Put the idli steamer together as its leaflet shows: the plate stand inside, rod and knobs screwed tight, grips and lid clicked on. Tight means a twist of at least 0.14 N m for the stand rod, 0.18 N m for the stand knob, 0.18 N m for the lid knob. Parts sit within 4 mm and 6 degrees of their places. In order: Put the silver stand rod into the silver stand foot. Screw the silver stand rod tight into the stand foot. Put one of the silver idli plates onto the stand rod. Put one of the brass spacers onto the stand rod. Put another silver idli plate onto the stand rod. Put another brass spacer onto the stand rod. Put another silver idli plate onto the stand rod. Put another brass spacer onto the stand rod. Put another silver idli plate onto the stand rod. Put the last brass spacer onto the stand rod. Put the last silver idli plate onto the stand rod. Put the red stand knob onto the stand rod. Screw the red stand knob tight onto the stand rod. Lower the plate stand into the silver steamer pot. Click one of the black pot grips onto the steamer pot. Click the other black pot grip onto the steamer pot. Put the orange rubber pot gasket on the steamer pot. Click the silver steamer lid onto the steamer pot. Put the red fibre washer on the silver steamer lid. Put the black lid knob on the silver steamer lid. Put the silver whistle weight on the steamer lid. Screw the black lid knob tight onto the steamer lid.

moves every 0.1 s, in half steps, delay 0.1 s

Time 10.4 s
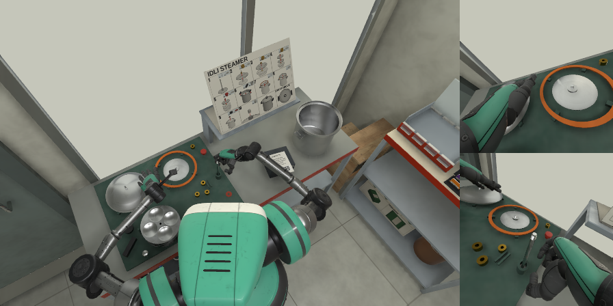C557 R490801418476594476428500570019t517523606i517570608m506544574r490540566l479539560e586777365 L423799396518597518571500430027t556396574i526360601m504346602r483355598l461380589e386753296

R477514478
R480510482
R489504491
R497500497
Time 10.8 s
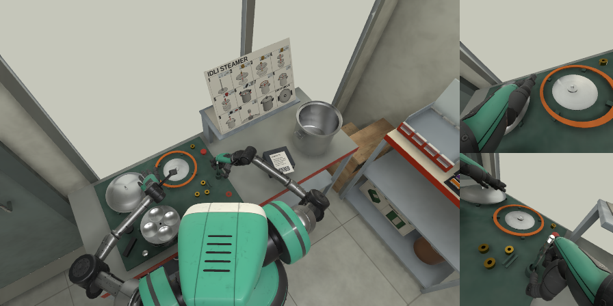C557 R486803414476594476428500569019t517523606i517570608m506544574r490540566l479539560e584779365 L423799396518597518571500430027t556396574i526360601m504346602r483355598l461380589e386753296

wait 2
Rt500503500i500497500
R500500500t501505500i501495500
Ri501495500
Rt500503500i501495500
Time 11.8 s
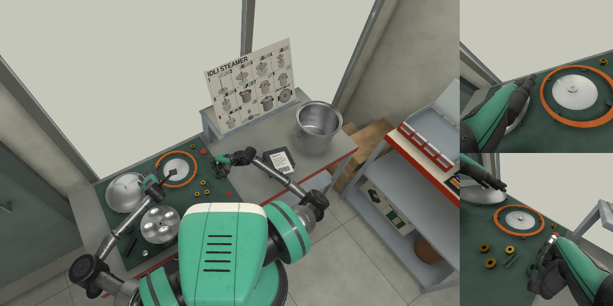C557 R486803414476594476428500569008t518530606i518561608m506544574r490540566l479539560e584779365 L423799396518597518571500430027t556396574i526360601m504346602r483355598l461380589e386753296

Rt500504500i501495500
Rt500504500i501495500
Rt500504500i501495500
Rt500503500i500495500
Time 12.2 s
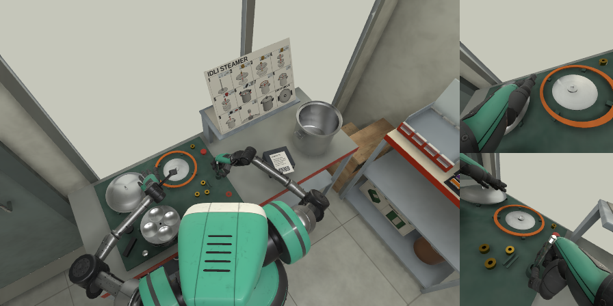C557 R486803414476594476428500569000t518534607i519555608m506544574r490540566l479539560e584779365 L423799396518597518571500430027t556396574i526360601m504346602r483355598l461380589e386753296

Rt500500499i500499499
Rt500502498i500497497m500500498r500500498l500501498
Rt501503497i501497497m500500497r500500497l501500497
Rt501504498i501496498m500500497r500500497l501500497
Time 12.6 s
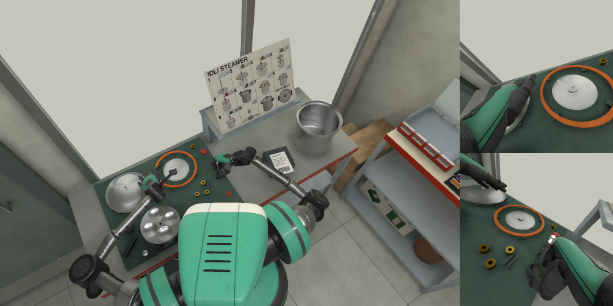C557 R486803414476594476428500569000t517534606i519554608m506544574r490540566l479539559e584779365 L423799396518597518571500430027t556396574i526360601m504346602r483355598l461380589e386753296

Rm500500497r500500497l501500497
Rm500500497r500500497
Rm500500497r500500497l500500498
Rm500500497r500500497l500500498
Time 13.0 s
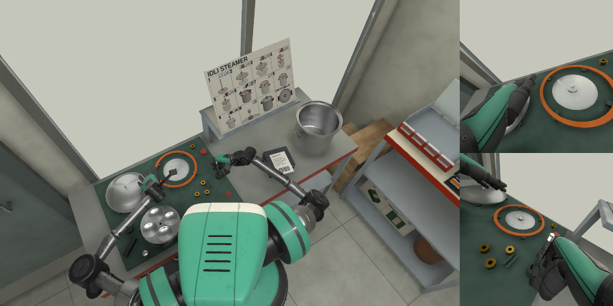C557 R486803414476594476428500569000t518535606i519553608m506544569r490540561l479539555e584779365 L423799396518597518571500430027t556396574i526360601m504346602r483355598l461380589e386753296

hold
Rm500500497r500501498l500501498
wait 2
R500496500m500501499r499501499l500501499
R500492500
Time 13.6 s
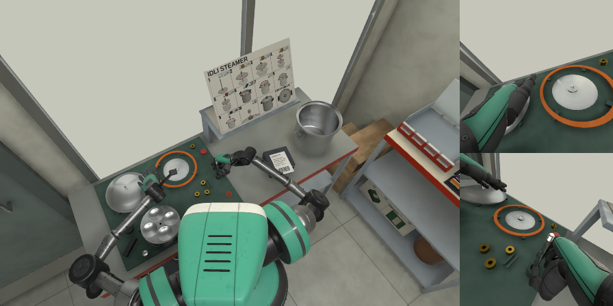C557 R486803414476594476428500569000t518535606i519553608m506544565r490541558l479540552e584779365 L423799396518597518571500430027t556396574i526360601m504346602r483355598l461380589e386753296

R500484500
R501478498
R501472498
R500466500
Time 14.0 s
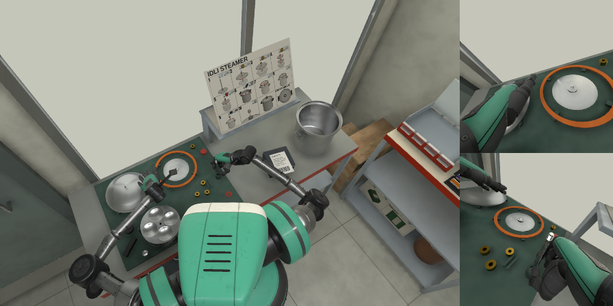C557 R485801414476594476428499569000t518535606i519553608m506545564r490542557l478541552e584778366 L423799396518597518571500430027t556396574i526360601m504346602r483355598l461380589e386753296

R492450503
R478438505
R440452512498496499500
R403476520498494499500
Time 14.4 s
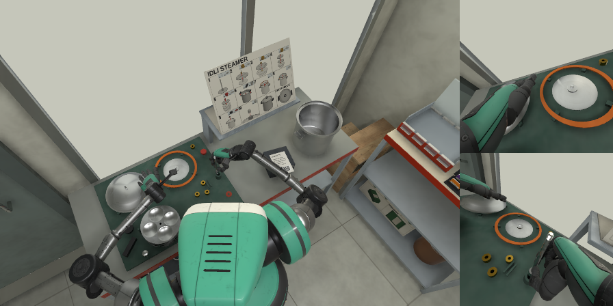C557 R483791414476594476428499570000t518535606i519553608m506545564r490542557l478541552e581776370 L423799396518597518571500430027t556396574i526360601m504346602r483355598l461380589e386753296

R384492524500494500500
R380498522502496501500 L498500499
R380500522502496501500
R382500523502496501500
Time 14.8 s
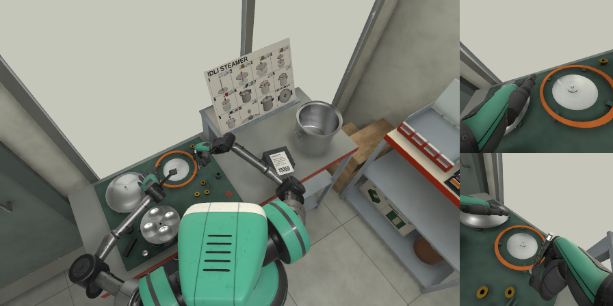C557 R458788419478594474425501566000t518535606i519553608m506545564r490542557l478541552e553777382 L423799396518597518571500430027t556396574i526360601m504346602r483355598l461380589e386753296

R391508523502496501500
R406520519502496501500
R440532512
R475536506
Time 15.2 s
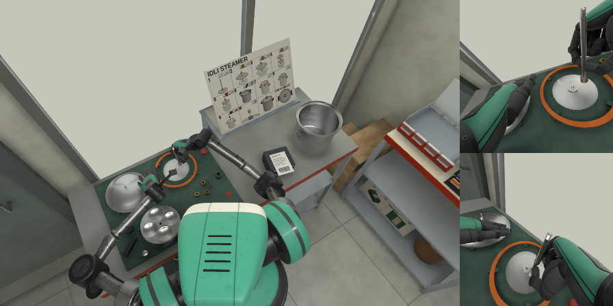C557 R438790423480594473422501563000t518535606i519553608m506545564r490542557l478541552e537774384 L423799396518597518571500430027t556396574i526360601m504346602r483355598l461380589e386753296

R496526500
R501510498501500503500
hold
hold
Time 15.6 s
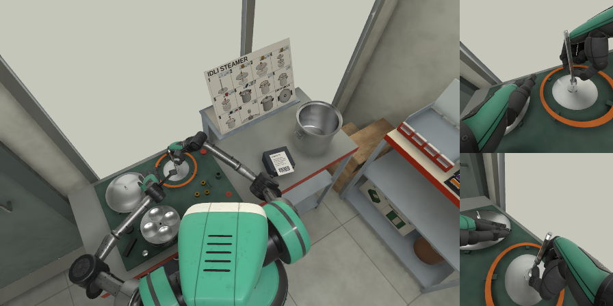C557 R434795424479594474422500563000t518535606i519553608m506545564r490542557l478541552e535775383 L423799396518597518571500430027t556396574i526360601m504346602r483355598l461380589e386753296

hold
R500502500500500504500
R501504498500500509500
R501506498500500509500t500504499i500495498r500501500
